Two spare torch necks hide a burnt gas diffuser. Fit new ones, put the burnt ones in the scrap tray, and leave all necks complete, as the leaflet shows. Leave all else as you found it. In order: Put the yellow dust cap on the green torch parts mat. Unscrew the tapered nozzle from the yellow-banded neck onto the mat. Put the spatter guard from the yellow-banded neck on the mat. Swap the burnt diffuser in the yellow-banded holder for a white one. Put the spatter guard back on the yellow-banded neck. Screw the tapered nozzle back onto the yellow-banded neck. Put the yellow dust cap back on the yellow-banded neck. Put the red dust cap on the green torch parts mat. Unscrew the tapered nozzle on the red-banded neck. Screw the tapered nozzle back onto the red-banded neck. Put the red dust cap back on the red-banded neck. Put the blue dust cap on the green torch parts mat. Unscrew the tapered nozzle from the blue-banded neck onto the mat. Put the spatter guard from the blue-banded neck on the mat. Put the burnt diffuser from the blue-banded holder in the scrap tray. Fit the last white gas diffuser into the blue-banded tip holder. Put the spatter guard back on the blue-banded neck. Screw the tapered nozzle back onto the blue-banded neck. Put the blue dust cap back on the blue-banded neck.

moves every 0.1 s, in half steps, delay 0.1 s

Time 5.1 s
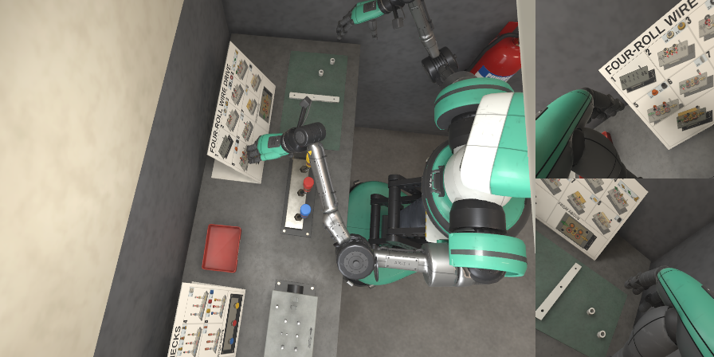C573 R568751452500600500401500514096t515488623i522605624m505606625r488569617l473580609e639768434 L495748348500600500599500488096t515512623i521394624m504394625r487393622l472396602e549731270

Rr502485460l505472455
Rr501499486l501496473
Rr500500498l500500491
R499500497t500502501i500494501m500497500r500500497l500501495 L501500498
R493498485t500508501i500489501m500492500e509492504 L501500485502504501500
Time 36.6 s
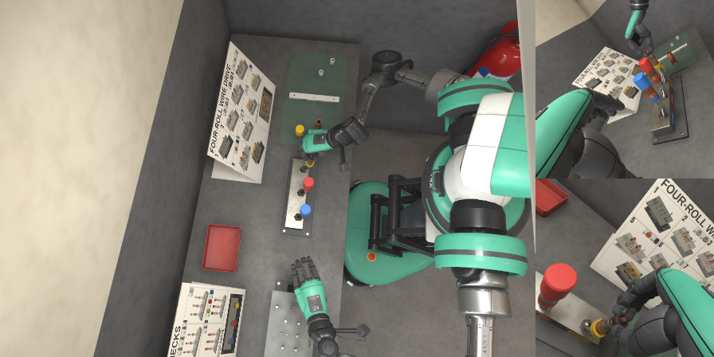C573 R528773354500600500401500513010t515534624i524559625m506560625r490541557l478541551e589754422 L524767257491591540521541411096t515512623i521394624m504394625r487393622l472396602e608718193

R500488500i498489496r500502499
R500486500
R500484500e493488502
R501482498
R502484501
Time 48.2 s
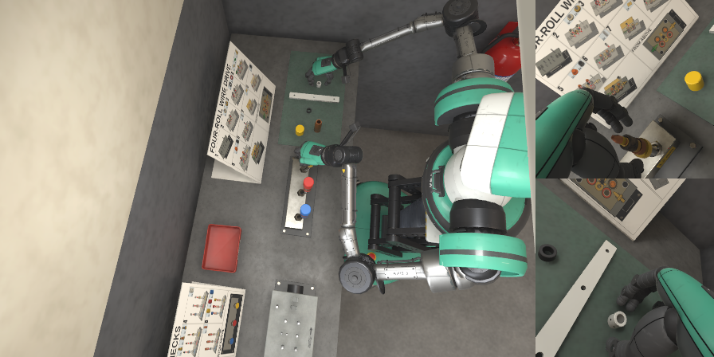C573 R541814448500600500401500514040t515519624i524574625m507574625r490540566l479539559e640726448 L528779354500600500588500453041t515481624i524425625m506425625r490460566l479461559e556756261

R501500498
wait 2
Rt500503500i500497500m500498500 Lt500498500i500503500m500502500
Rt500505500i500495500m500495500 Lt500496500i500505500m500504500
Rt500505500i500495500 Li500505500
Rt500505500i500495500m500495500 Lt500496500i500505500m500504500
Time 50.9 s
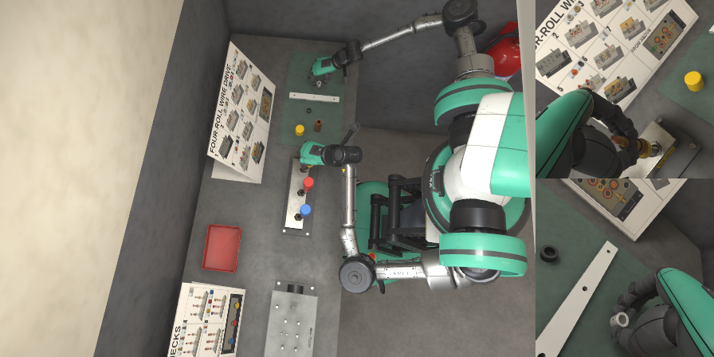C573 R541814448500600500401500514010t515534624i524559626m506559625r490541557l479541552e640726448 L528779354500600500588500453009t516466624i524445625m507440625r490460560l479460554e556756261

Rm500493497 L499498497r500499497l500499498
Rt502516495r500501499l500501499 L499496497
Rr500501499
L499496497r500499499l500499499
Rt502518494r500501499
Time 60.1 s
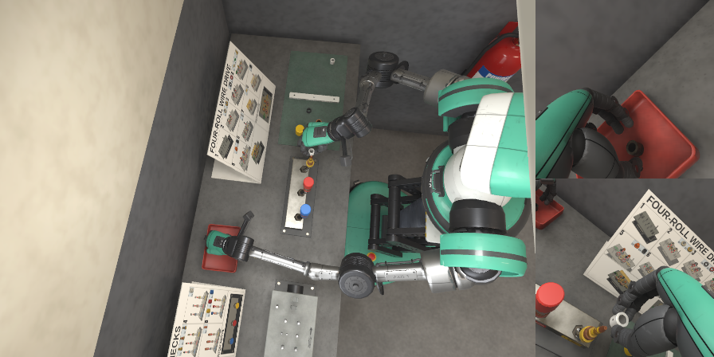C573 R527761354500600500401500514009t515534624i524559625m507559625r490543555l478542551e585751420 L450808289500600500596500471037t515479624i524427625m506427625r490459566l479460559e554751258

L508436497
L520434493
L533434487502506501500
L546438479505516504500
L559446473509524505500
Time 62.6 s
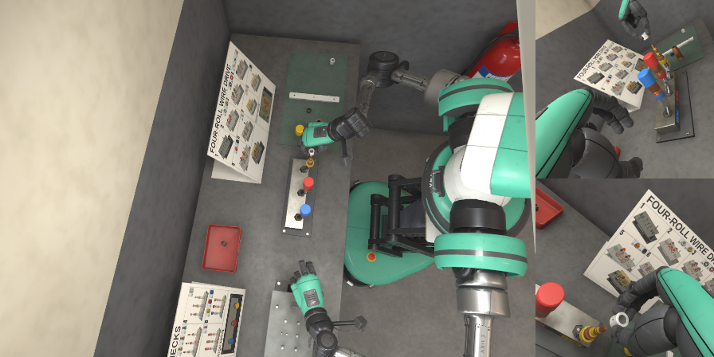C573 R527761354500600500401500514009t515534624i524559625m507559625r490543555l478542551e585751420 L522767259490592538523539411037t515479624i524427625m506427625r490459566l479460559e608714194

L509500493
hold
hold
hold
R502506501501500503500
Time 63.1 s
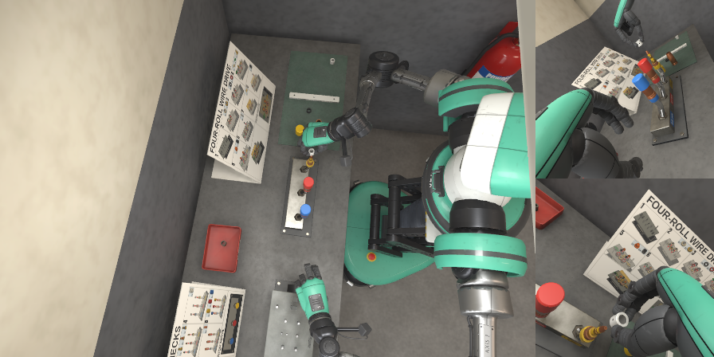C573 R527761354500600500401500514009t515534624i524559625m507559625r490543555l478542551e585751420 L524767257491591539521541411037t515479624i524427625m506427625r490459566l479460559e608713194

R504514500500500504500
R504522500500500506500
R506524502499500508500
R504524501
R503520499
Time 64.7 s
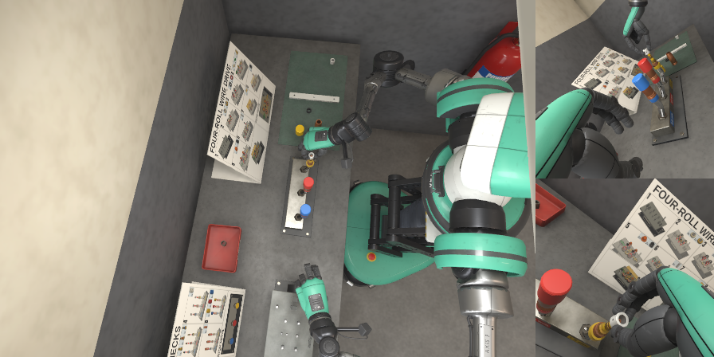C573 R528771354496600495401497514009t515534624i524558625m507559625r490543555l478542551e591755424 L524767257491591539521541411037t515479624i524427625m506427625r490459566l479460559e608713194

R502512501
R502512501
R500512500
R500512500
R500512500
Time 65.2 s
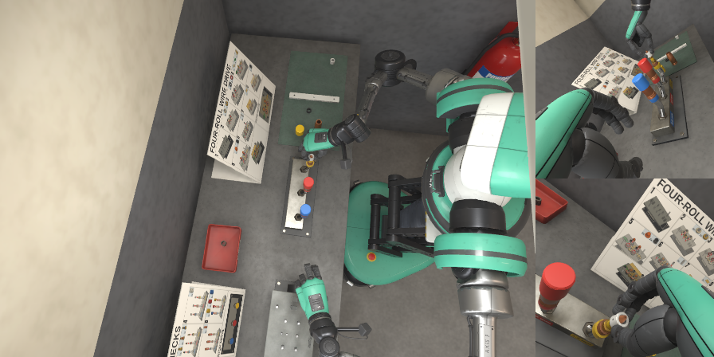C573 R528775354496600495401497514009t515534624i524558625m507559625r490543555l478542551e593756424 L524767257491591539521541411037t515479624i524427625m506427625r490459566l479460559e608713194

R499512502
R499512502
R499510502
hold
hold
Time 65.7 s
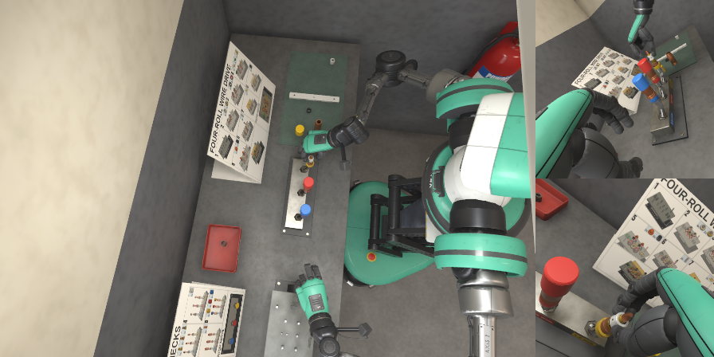C573 R528778354496600495401497514009t515534624i524558625m507559624r490543555l478542551e594757425 L524767257491591539521541411037t515479624i524427625m506427625r490459566l479460559e608713194

hold
R500502500
R498504499502500501500
R498506499
R500504500502500501500
R500504500504500501500
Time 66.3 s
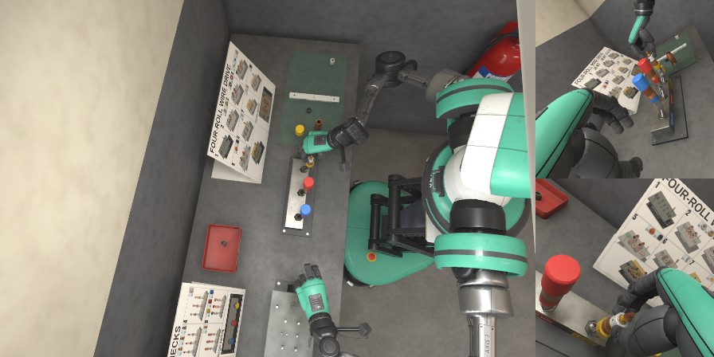C573 R528779354496600496401497514009t515534624i524558625m507558624r490543555l478542551e594758424 L524767257491591539521541411037t515479624i524427625m506427625r490459566l479460559e608713194

R500506500
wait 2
Rt502514496i498492497m499495498
Rt501505499i499497499m500498499
Rt500499500i500501500m500501500
Rt500499500i500501500
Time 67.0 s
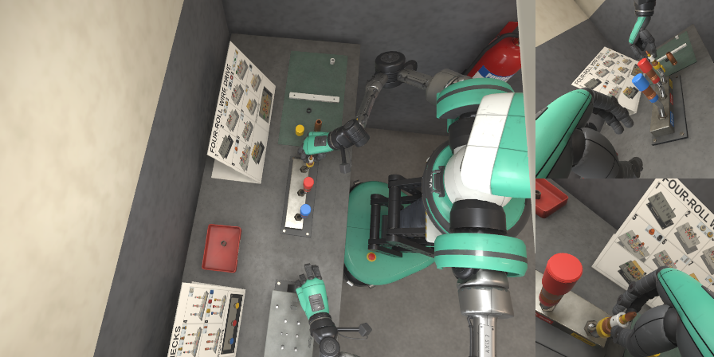C573 R528779354495600497401496514011t515533624i524559625m506559624r490543555l478542551e593758424 L525767257491591539521541411037t515479624i524427625m506427625r490459566l479460559e608713194

Rt500498500i500502500m500502500
Rt500498500i500502500m500503500
Rt500495500i500507500m500506500r500499502l500499501
Rt500490500i500512500m500512501
Rt500490500i500512500m500511501r500499505l501498505
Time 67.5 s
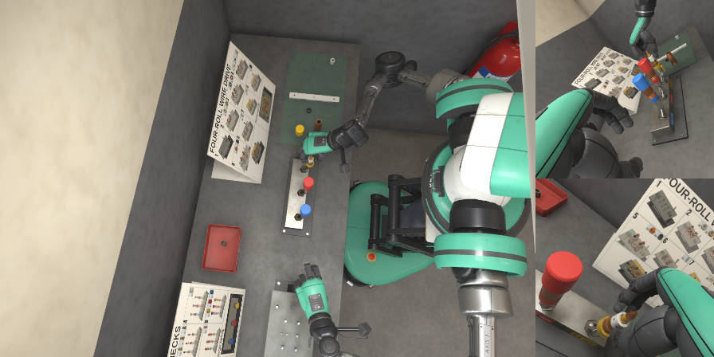C573 R528780354496600498401496514021t515528625i524564625m506564624r490542556l478542551e594758424 L524767257491591539521541411037t515479624i524427625m506427625r490459566l479460559e608713194

Rr500499504l500499503
Rm500503500r500499507l501498506
hold
Rm500501500r500499504l501499504
hold
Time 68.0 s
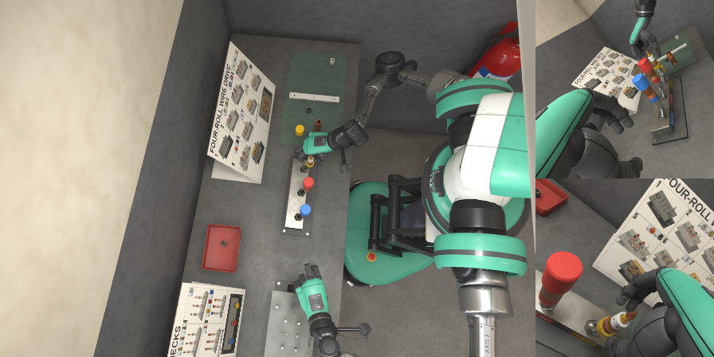C573 R528780354496600497401496514039t514520625i524574625m506574625r490541564l479539558e594758424 L524767257491591539521541411037t515479624i524427625m506427625r490459566l479460559e608713194

Rr500500501
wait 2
R500490500
R502478501
R502470501
R503466499
R500460500
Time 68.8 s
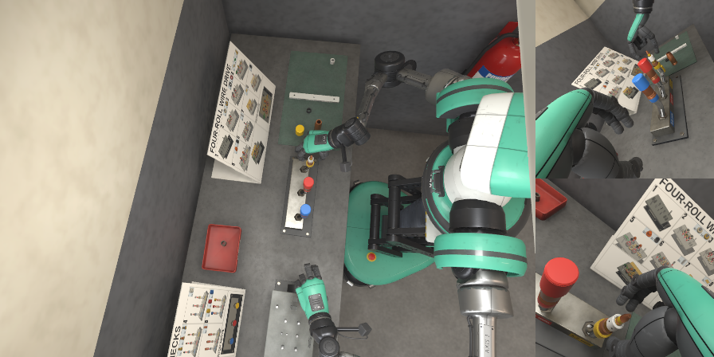C573 R528775354495600497401496514040t514519625i524574625m506574625r490540566l479539559e592756424 L524767257491591539521541411037t515479624i524427625m506427625r490459566l479460559e608713194

R499454502
R499452508501500498500
R500452517
R500466539
R502484558e534482541
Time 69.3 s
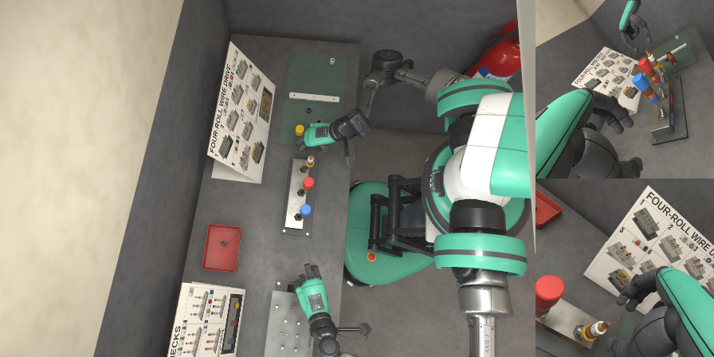C573 R528763357496600498401496514040t514519625i524574625m506574625r490540566l479539559e590752425 L524767257491591539521541411037t515479624i524427625m506427625r490459566l479460559e608713194

R503500572
R505508579501500498500
R507510584
R507508588
R505508589
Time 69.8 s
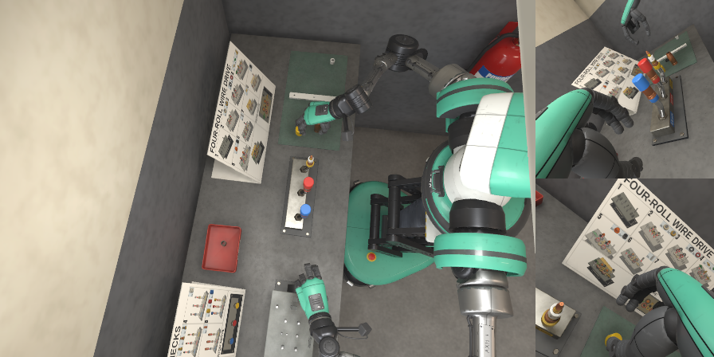C573 R529764374497600498401497514040t514519625i524574625m506574625r490540566l479539559e602749435 L524767257491591540521541411037t515479624i524427625m506427625r490459566l479460559e608713194

R503510589503500499500
R503514589
R503520589
R504532585
R506546579
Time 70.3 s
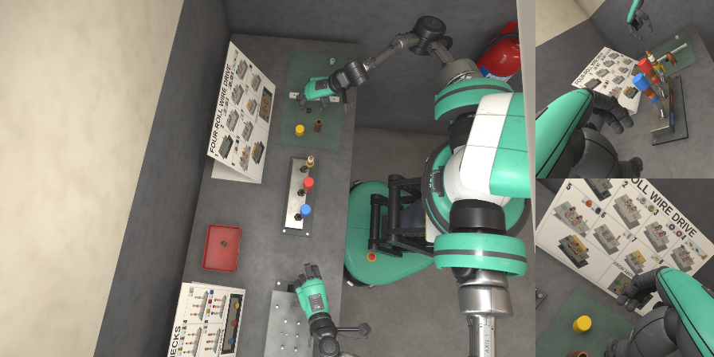C573 R530767398498600499401498514040t514519625i524574625m506574625r490540566l479539559e622741445 L524767257491591540521541411037t515479624i524427625m506427625r490459566l479460559e608713194

R506560569501500498500
R504568557
R503574544
R503574533
R502570524
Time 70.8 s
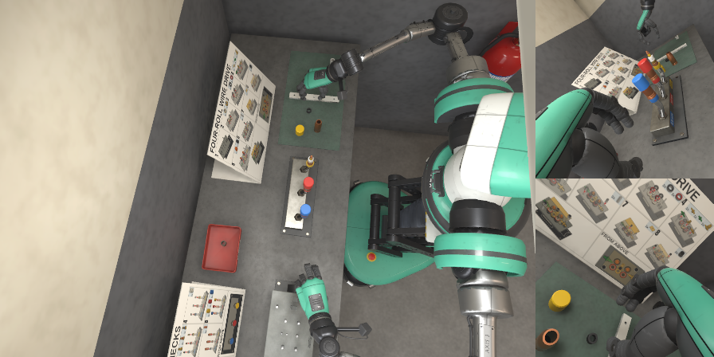C573 R531783415499600499401499514040t514519625i524574625m506574625r490540566l479539559e633734448 L524767257491591539521541411037t515479624i524427625m506427625r490459566l479460559e608713194

R501564513
R502562507
R501558503501500498500
R500552500
R500548500
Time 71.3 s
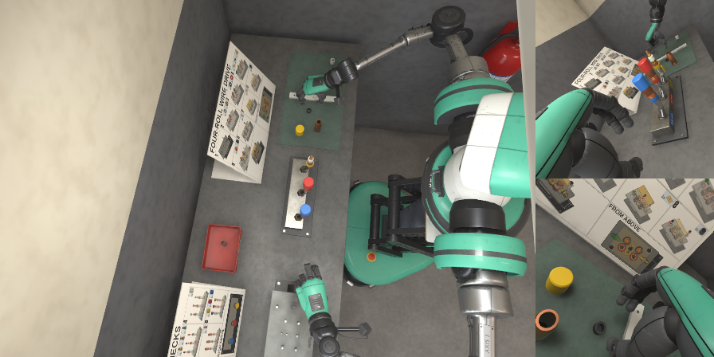C573 R531800419499600499401499514040t514519625i524574625m506574625r490540566l479539559e634737447 L524767257491591539521541411037t515479624i524427625m506427625r490459566l479460559e608713194

R499540502
R499536502e493510497
R497530501
R498524499
R500520500
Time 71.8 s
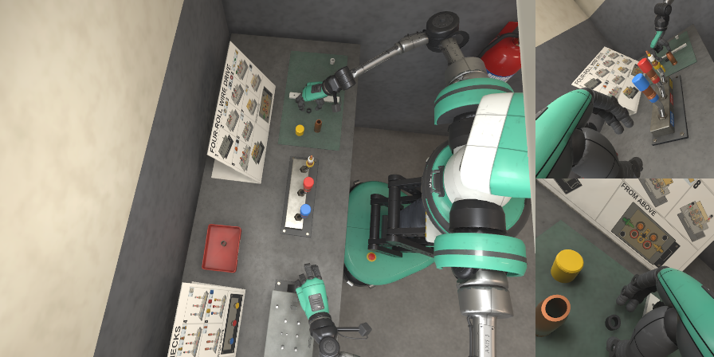C573 R531811419499600499401500513040t514519625i524574625m506574625r490540566l479539559e632741446 L524767257491591539521540411037t515479624i524427625m506427625r490459566l479460559e608713194

R500514500
R500508500
hold
hold
hold
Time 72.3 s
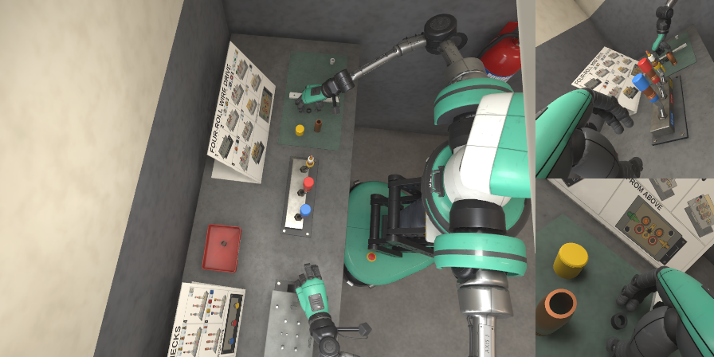C573 R531815419499600499401499514040t514519625i524574625m506574625r490540566l479539559e632743446 L524767257491591539521541411037t515479624i524427625m506427625r490459566l479460559e608713194

Rt501506500i500495500m500495500
hold
R499500502i500494500m500495500
Rt500505500i500494500m500495500
Rt500504500i500494500m500495500
Rt500504500i500494500m500495500
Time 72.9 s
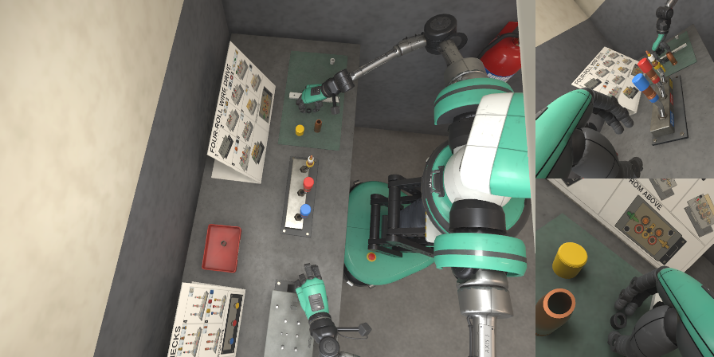C573 R531815419499600500401499514025t515527625i524566626m506567625r490540566l479539559e632743446 L524767257491591539521541411037t515479624i524427625m506427625r490459566l479460559e608713194

Rt500505500i500494500m500495500
Ri500494500m500495500
Rt500505500i500494500m500495500
Rt499500500m500495500
Rt500502499i499498499m500499499
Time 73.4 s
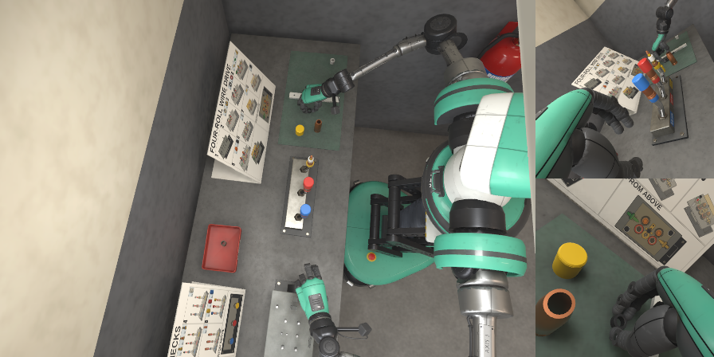C573 R531815419499600500401499514014t515531625i525559626m506561626r490540566l479539559e632743446 L524767257491591539521541411037t515479624i524427625m506427625r490459566l479460559e608713194

Rt501508497i499496498m500498498r500500499
Rt502515496i498495498m500496498r500500497l500500498
Rt502517495i498493498m499494498
R500498500t501515496r500500497l501500497
R499492497t501513496i499491497m499493497r500500497
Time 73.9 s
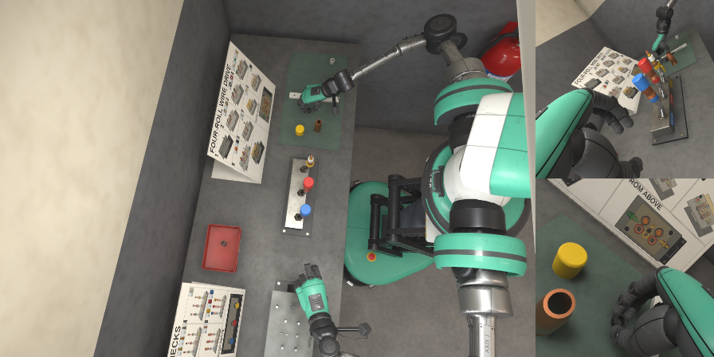C573 R531815419499600499401499514011t515533624i524559626m506560625r491540563l479539557e632743446 L524767257491591539521541411037t515479624i524427625m506427625r490459566l479460559e608713194

R499484497l501501497
R500476500r500500497
R500470500
R498464499r499500497l500500498
R499460497
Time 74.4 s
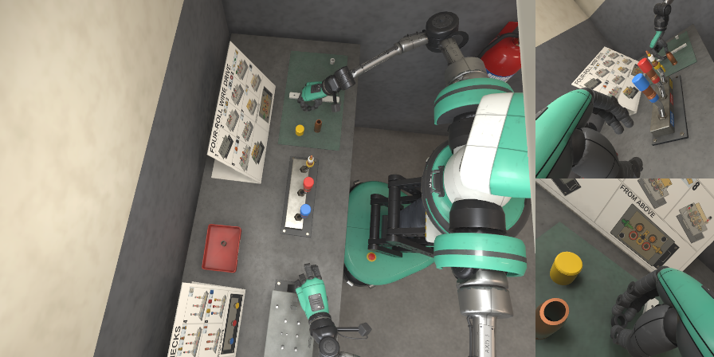C573 R530809419499600500401499513011t515533624i525558626m506560625r491540559l480540554e632741446 L524767257491591539521541411037t515479624i524427625m506427625r490459566l479460559e608713194

R499452497
R500444500r500501499l500501499
R500440500
R501434498
R498428493r500501499l500501499
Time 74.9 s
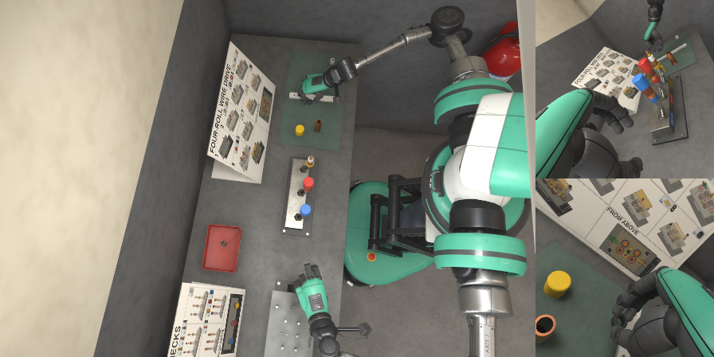C573 R530795418499600500401499514011t515533624i525558626m506560625r490541557l479541552e633736447 L524767257491591539521541411037t515479624i524427625m506427625r490459566l479460559e608713194

R497422484503500499500
R497424469
R499428452r500501499
R501438441
R501450430
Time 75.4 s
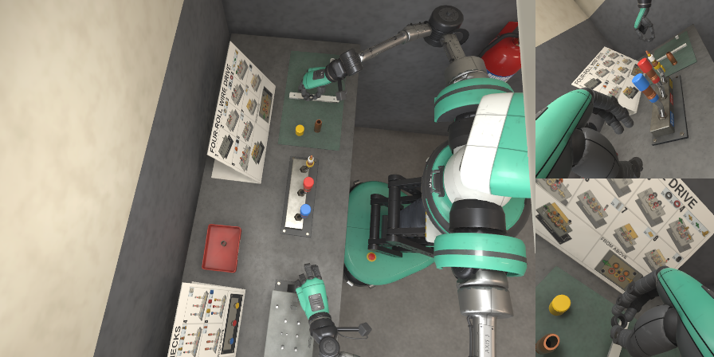C573 R530776411499600501401499514011t515533624i525558626m505560625r490542556l478541551e630735447 L524767257491591539521540411037t515479624i524427625m506427625r490459566l479460559e608713194

R499460423
R497464418
R497466418e433528475
R499468416
R500470415
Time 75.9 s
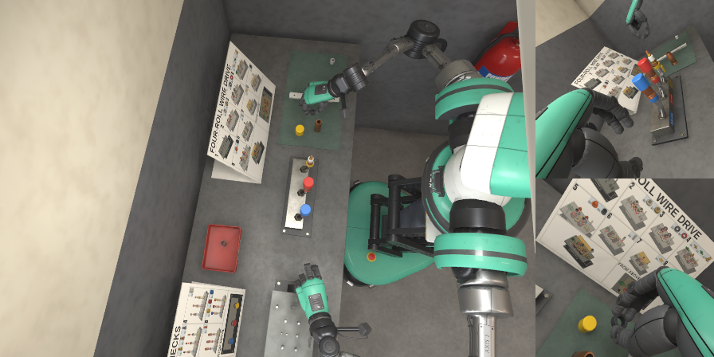C573 R529766390499600501401499514011t515533624i525558626m505560625r490542556l478541551e615744442 L524767257491591539521540411037t515479624i524427625m506427625r490459566l479460559e608713194

R498476414
R495480417
R495488423
R495494430
R494498436i497491496r499501500
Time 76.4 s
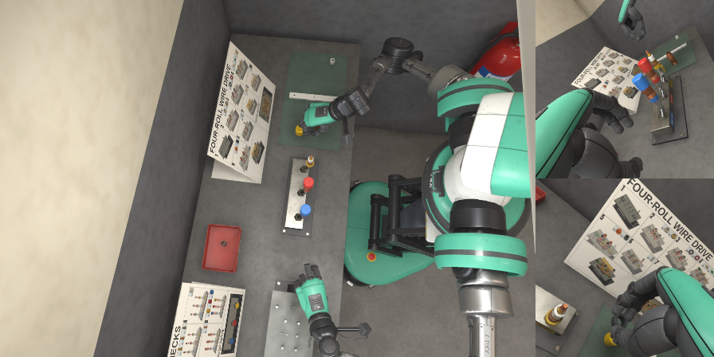C573 R529761368500600501401500514011t515533624i525558626m505560625r490542556l478541551e596749431 L524767257491591539521540411037t515479624i524427625m506427625r490459566l479460559e608713194

R495500445
R496504449
R496512460
R496522471
R497528484
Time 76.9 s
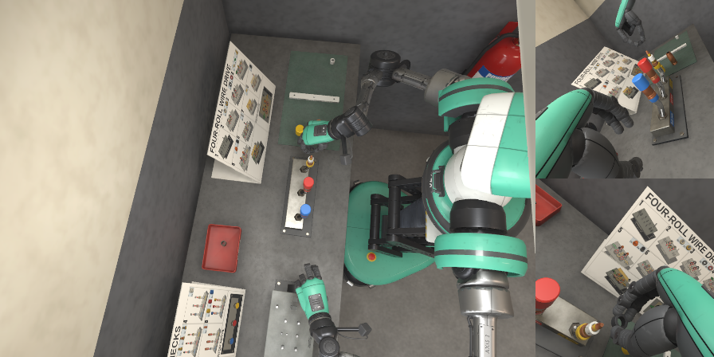C573 R527762355500600501401500514011t515533624i524558625m505559625r490543556l478541551e586751421 L524767257491591539521540411037t515479624i524427625m506427625r490459566l479460559e608713194

R498526493e503506503
R501520498
R500512500
R499506502
hold
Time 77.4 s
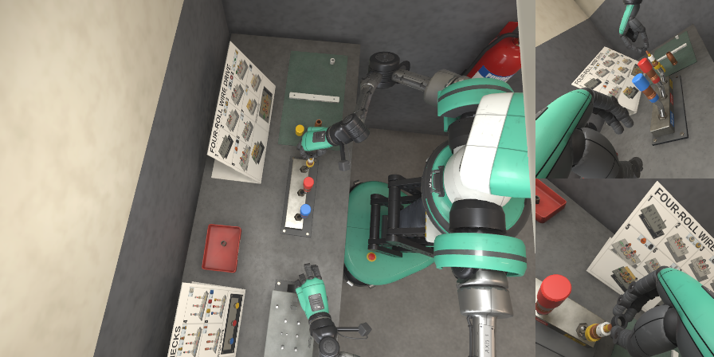C573 R527768353500600501401500514011t515533624i523558625m505559625r490543556l478541551e587753421 L524767257491591539521540411037t515479624i524427625m506427625r490459566l479460559e608713194

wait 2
R503500499
R504500500
R504502500
R503506499
R503508499
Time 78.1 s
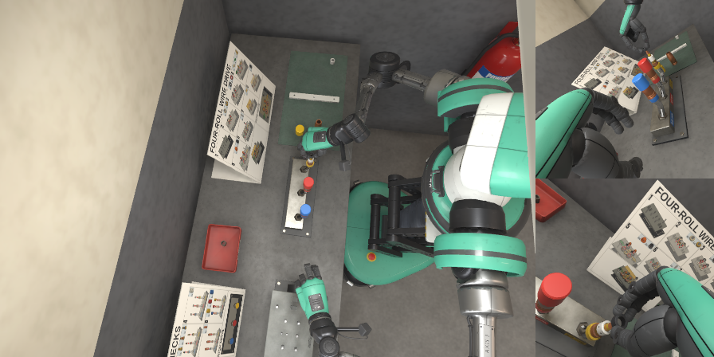C573 R527768353500600501401500514011t515533624i523558625m505559625r490543556l478541551e587753421 L524767257491591539521541411037t515479624i524427625m506427625r490459566l479460559e608713194

R503508499
R502508501
R500510500
R500510500
R500510500
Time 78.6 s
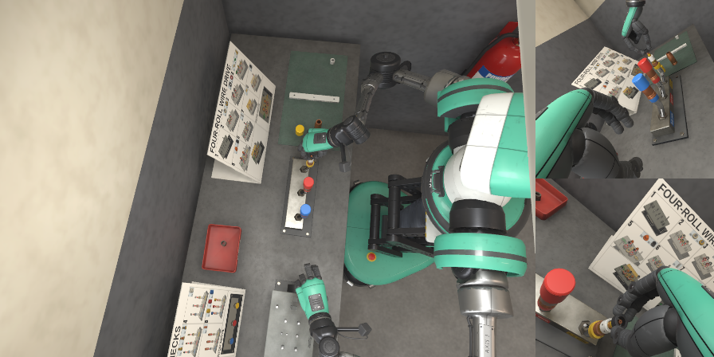C573 R528771353500600501401500514011t515533624i523558625m505559625r490543556l478541551e588754421 L524767257491591539521541411037t515479624i524427625m506427625r490459566l479460559e608713194

R500508500t500513496i499492498
R500508500497500501500
R500508500
R500508500
hold
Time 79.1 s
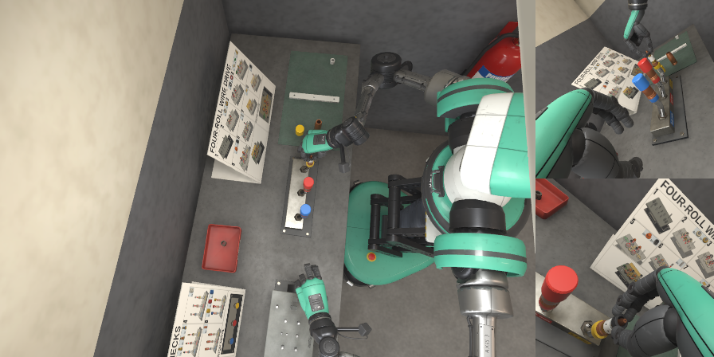C573 R528773353499600500401499514010t514533624i524558626m505560625r490543556l478541551e589755422 L524767257491591539521541411037t515479624i524427625m506427625r490459566l479460559e608713194

hold
hold
R501500503
R501502503502500501500
hold
R502502501501500503500
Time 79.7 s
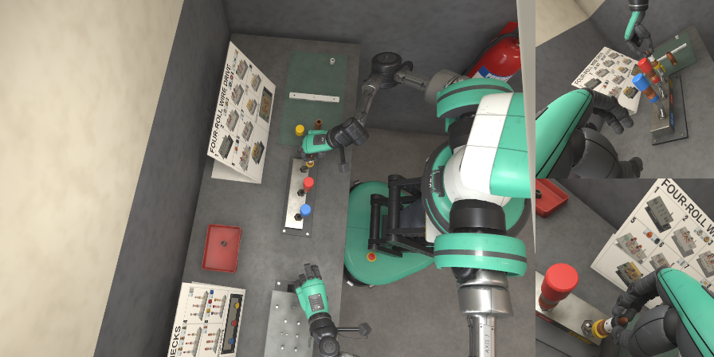C573 R528774354499600500401499514010t514533624i524558626m505560625r490543556l478541551e589756422 L524767257491591539521541411037t515479624i524427625m506427625r490459566l479460559e608713194

R502502501t502513496i498492497m501494497
R502504501
R500504500499500502500
R500504500
hold
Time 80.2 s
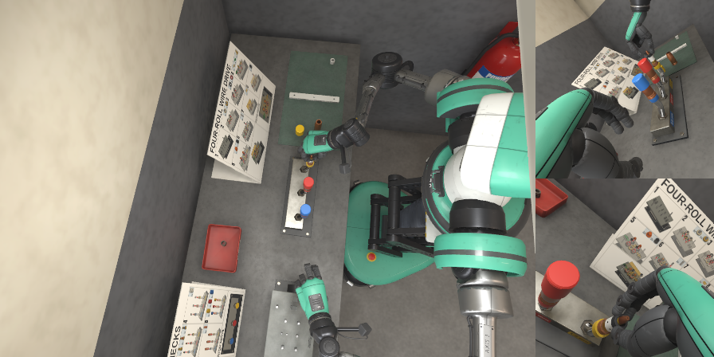C573 R528775354498600500401497514011t514533624i524557625m507560625r490543556l478541551e590756422 L524767257491591539521541411037t515479624i524427625m506427625r490459566l479460559e608713194

hold
Rt501507498i499496499m500497499
Rt500499500i500499500m500499500
Ri500501500m500501500
Rt500499500i500502500m500502500
Rt500498500i500502500m500503500
Rt500497500i500503500m500503500
Rt501492500i500511500m500508500r500498503l500500502
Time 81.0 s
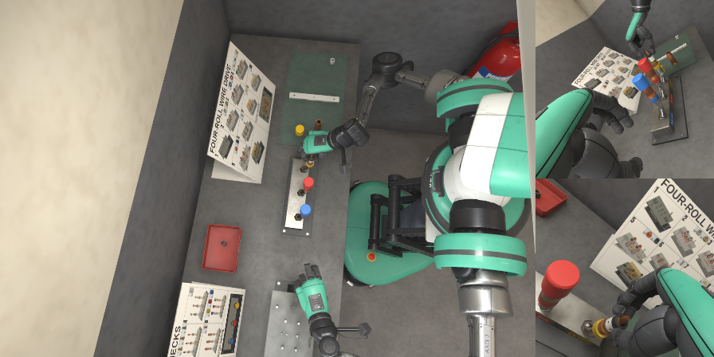C573 R528775354497600500401497514016t514530624i524560626m507562625r490543556l478541551e590756422 L524767257491591539521541411037t515479624i524427625m506427625r490459566l479460559e608713194

Rt501488500i499515500m500513500r501497504l500499503
Rt501488500i499515500m500513500r500498506l501498506
Rl501498505
Rl500500503
Rr500500502l500500502
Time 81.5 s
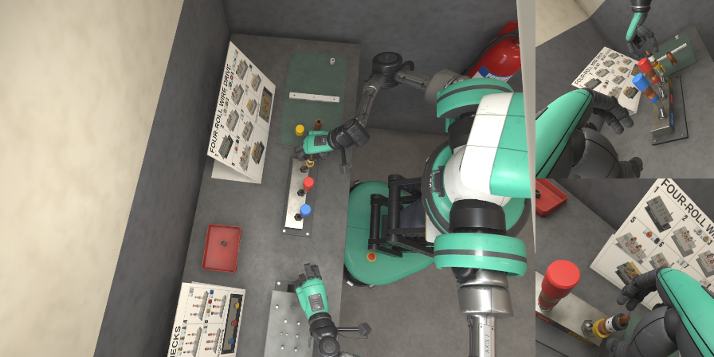C573 R528775354497600500401497514045t515517624i523577626m507577625r490540562l479539557e590756422 L524767257491591539521541411037t515479624i524427625m506427625r490459566l479460559e608713194

Rr500500502l500500502
hold
Rr500500502
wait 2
R500488500
R500478500
R500468500
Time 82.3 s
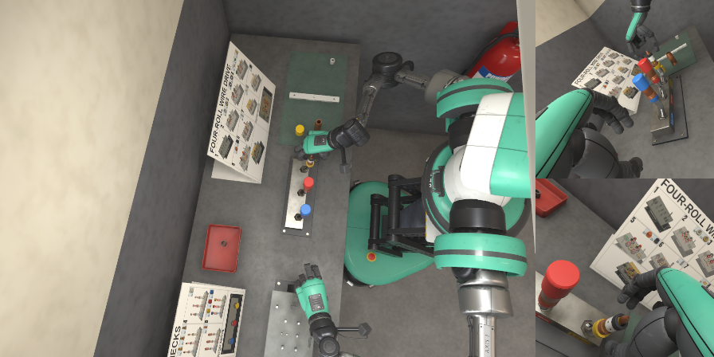C573 R528774354497600500401497514047t515515624i523578626m507578625r490540566l478539559e590755422 L524767257491591539521541411037t515479624i524427625m506427625r490459566l479460559e608713194

R501464503
R502458507
R505456515
R509468533
R514486554
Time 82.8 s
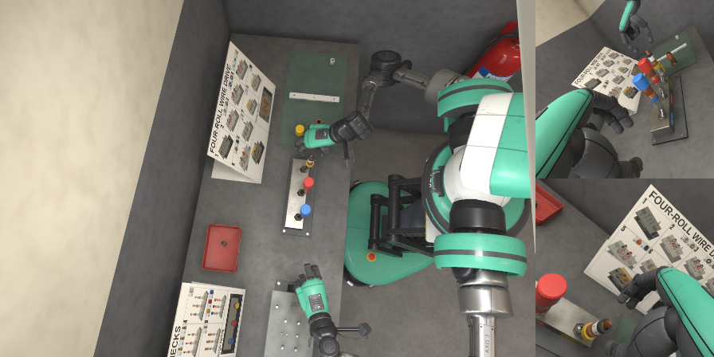C573 R528765355497600500401497514047t515515624i523578626m507578625r490540566l478539559e588753422 L524767257491591539521541411037t515479624i524427625m506427625r490459566l479460559e608713194

R517502568501500498500e555486553
R519508575
R518510584
R518512588
R520516589
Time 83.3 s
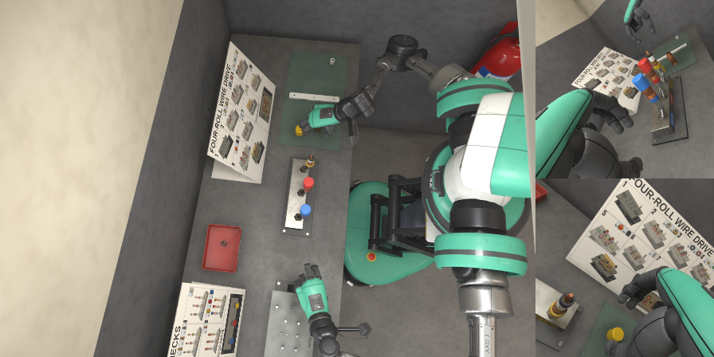C573 R532764373498600501401498514047t515515624i523578626m507578625r490540566l478539559e603749435 L524767257491591539521541411037t515479624i524427625m506427625r490459566l479460559e608713194

R521524587
R517542579
R513556567501500498500
R509570550
R505576532
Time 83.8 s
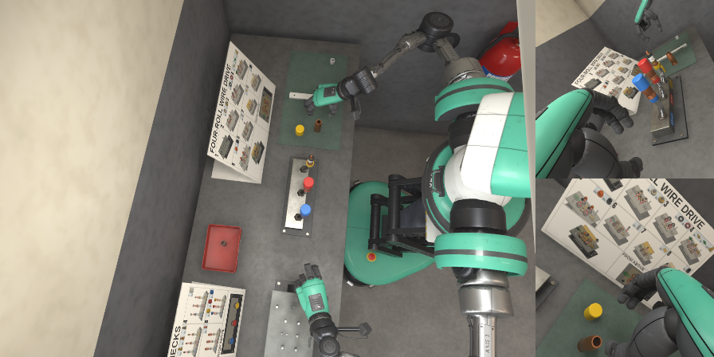C573 R537773394498600501401498513047t515515624i523578626m507578625r490540566l478539559e626739446 L525767257491591540521541411037t515479624i524427625m506427625r490459566l479460559e608713194

R503576516
R502572505
R502566501
R503560499
R500552500
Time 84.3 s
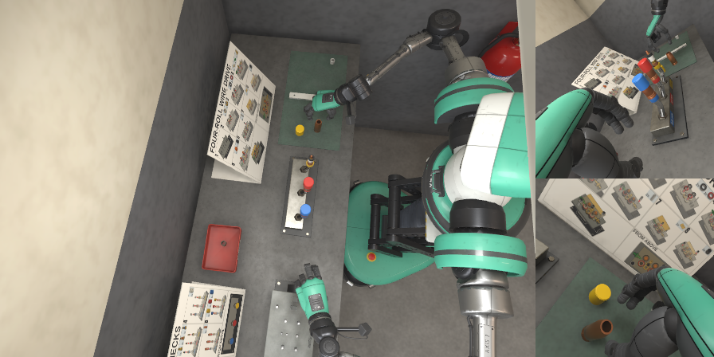C573 R538793399499600501401499513047t515515624i523578626m507578625r490540566l478539559e631739446 L524767257491591539521541411037t515479624i524427625m506427625r490459566l479460559e608713194

R498544499500500500500
R498536499
R500532500
R500524500
R500516500
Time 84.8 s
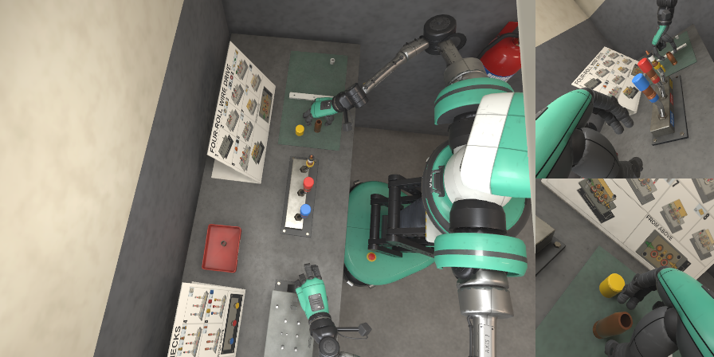C573 R538804399499600501401499513047t515515624i523578626m507578625r490540566l478539559e631744445 L524767257491591539521541411037t515479624i524427625m506427625r490459566l479460559e608713194

R500508500
hold
hold
R503500499t500503500i500496499m500498500
R503500497t500505500i500494499m500495500
Rt500505500i500495500
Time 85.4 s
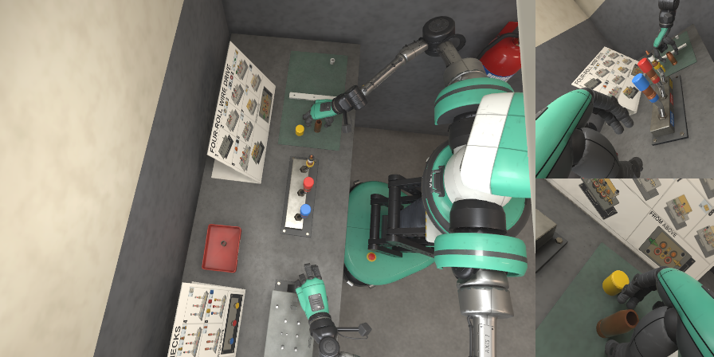C573 R538807398499600501401499514045t515517624i523576625m507577625r490540566l478539559e631745445 L524767257491591539521541411037t515479624i524427625m506427625r490459566l479460559e608713194

Rt500505500i500496500m500495500
Rt500504500i500496500m500495500
Rt500504500i500495500m500495500
R502498501t500504500m500495500
Rt500504500i500496500m500495500
